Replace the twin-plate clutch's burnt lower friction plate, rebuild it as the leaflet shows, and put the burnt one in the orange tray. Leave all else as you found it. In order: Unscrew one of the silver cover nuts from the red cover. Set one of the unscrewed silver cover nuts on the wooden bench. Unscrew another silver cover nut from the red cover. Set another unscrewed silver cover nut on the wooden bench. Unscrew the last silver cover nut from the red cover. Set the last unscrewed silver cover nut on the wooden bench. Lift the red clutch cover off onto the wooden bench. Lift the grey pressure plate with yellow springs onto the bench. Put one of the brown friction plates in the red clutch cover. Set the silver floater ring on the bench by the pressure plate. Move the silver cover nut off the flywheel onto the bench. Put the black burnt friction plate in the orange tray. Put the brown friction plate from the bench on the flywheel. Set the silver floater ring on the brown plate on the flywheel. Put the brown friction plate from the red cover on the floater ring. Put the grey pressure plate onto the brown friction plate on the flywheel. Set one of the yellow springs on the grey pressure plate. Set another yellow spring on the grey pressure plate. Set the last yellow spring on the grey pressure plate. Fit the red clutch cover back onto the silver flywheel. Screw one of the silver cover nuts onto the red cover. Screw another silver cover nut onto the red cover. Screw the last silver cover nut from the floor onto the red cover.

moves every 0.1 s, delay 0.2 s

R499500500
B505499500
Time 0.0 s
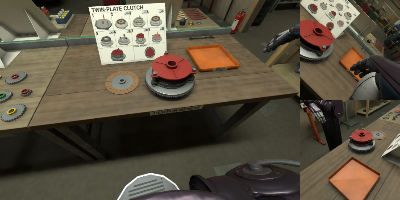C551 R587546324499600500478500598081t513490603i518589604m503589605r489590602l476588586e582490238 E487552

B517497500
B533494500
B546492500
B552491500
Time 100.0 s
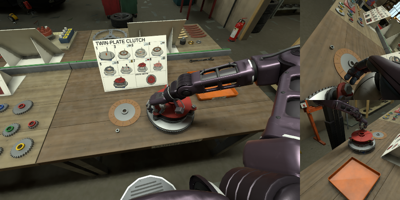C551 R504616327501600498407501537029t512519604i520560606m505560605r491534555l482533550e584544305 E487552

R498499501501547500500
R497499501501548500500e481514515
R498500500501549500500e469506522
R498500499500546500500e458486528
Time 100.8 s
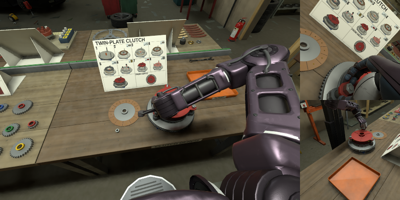C551 R502616327497600499498501600029t512519604i520560606m505560604r491534555l482533550e567546315 E487552

R502500500500502499500
hold
hold
hold
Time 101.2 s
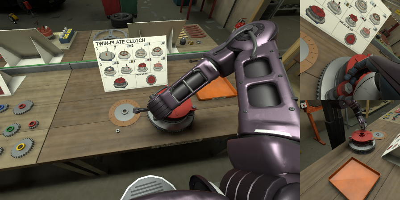C551 R504616328498600500513500599029t512519604i520560606m505560605r491534555l482533550e555535319 E487552

Rm500501500
hold
R499499500
hold
hold
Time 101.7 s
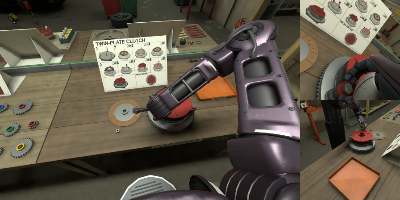C551 R504616328499600500513500599029t512519604i520560606m505560605r491534555l482533550e555535319 E487552

hold
Rt500510500i499494500m500490500
hold
Rt500504500i500494500m500494500
Rt500501501i500494500
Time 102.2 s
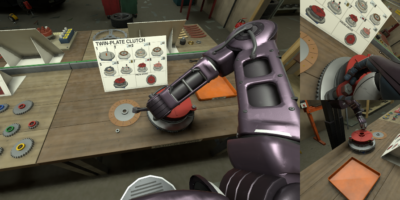C551 R503616328499600500513500599021t512523604i520557606m506556606r491534555l482533550e555535319 E487552

Rt501503499i500498499m500497498l500500499
Rt501509497i499497498m499494497r500500498l500500498
Rt501512496i499496498m499493497l501500498
Rr501500497l501500498
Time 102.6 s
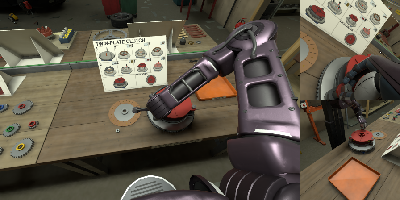C551 R503616328499600500513500599014t512525605i520551605m506553606r491534555l482533550e555535319 E487552

Rm500493497l501500498
Rt500509497m500494498r500500498
Rt500507498i500499500r500500498l500500498
Rr500500498l500500498
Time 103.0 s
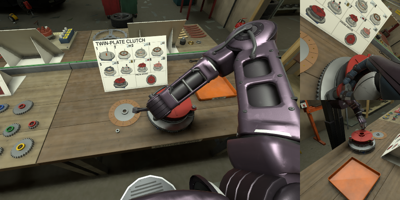C551 R503616328499600500513500599012t513527604i519550604m505552605r492534551l483533546e555535319 E487552

Rr500500498
Rm500495498r500500498l500500498
hold
hold
R500499499t499507498r500501499l500501499
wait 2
R500499499500483500500
R500499499500466500500r499501499l500501500
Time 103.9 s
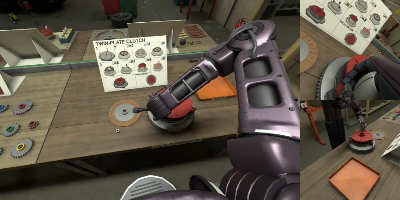C551 R504616328499600500513500599012t513527604i519550605m505552605r492534548l482534543e555535319 E487552

R501499498500457500500e545504483
R500499499500456500500t498509497i500498499m500495498e551514479
R500499499500456500500t498510497i500497499m500494498r500501499e549519476
R500499500500455500500t498510497e540516477
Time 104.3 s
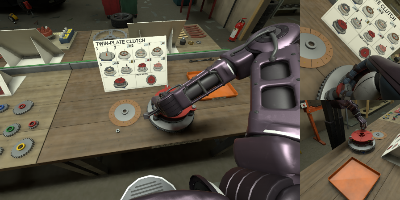C551 R504617327500600499468501595011t514527604i519550605m505552605r491535547l482535543e565535315 E487552

R500499500500455500500t498511496i499497499m500493497e527508482
R499500500500457501500e514498490
R499499500500464502500t497510497i499496499e502489497
R499499500500472502500e491479503
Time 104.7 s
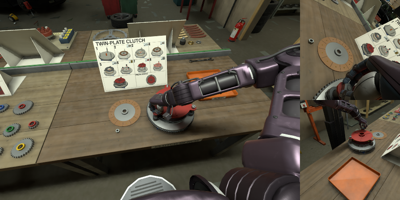C551 R504616327501600499415502552010t514528604i519550604m506552605r491536547l482535543e581540306 E487552

R499499500500476501500e484476506
R499499501501477500500e491490504
R498499502501475500500e505518500
R499499501500471500500e510536499
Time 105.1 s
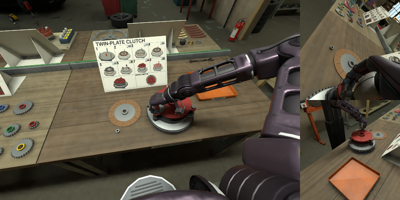C551 R504617327500600499402500522010t513528604i519549604m506551605r491536547l482535543e578534308 E487552

R499499501499467500500e504534502
R499499501500462500500e493524507
R498499501500458501500e484517512
R498499500500456501500e477512515
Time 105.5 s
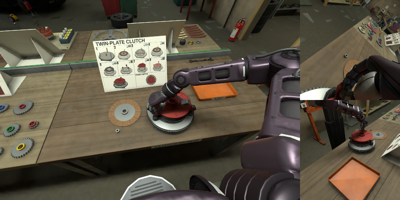C551 R504617328501600499402501479010t513528604i519549605m506551605r491536547l482535543e579543308 E487552

R497500500500456500500t496511496i500497499m499493498e472508517
R497500500500456500500e468503517
R497499500500455500500e463499517
R497499500500456499500e461490515
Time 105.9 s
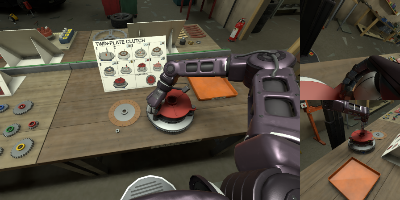C551 R504616327501600500432500427010t513527604i520549604m505551605r491536547l482535543e571549314 E487552

R497500500500456499500e456481514
R497499499500456499500e454475511
R497499499500462500500e458475507
R497499499500478500500e474484503
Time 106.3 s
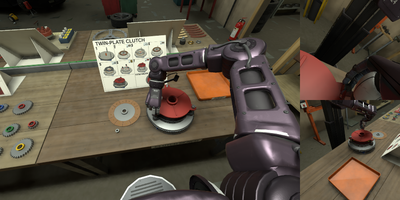C551 R504616328500600500487500401010t513528604i520549604m505551605r491536547l482535543e556545320 E487552

hold
hold
hold
Rt497507498i499498499m500496498
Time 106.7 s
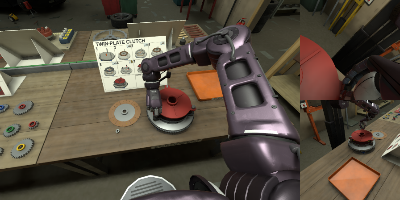C551 R504617328500600500515500401010t513528604i520549604m505551606r491536547l482535543e545538322 E487552

Rt499501500i500499500m500499500
Rt500498500i500502500m500502500
Rt500496500i500504500m500504500
Rt499492500i500508500m500509500r500499501l500499501
Rt499492500i500509500l500499503
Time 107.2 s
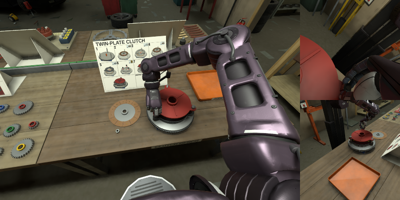C551 R504616328500600500515500401015t514525604i520552605m505553606r491536547l482535543e545538322 E487552

Rt499495500m500504500r500500504
R500500499t500499500r500499503l501498503
Ri500500501r500499506l500499504
hold
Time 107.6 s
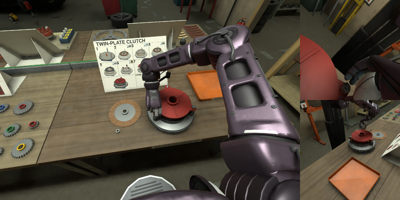C551 R504617328500600500515500401030t513518604i520561605m505560606r492535550l482534546e545538322 E487552

Rr500500504
Rr500500502l501500501
hold
R499499499500501499500
R499499499500515499500
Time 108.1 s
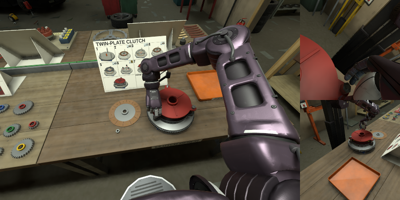C551 R504617328500600500515500401029t513519604i520560606m505560606r492534555l482533550e545538322 E487552

R499499499501534500500
R500500498501545500500
R500500498500548500500e545514489
R499499498500548501500e552522484
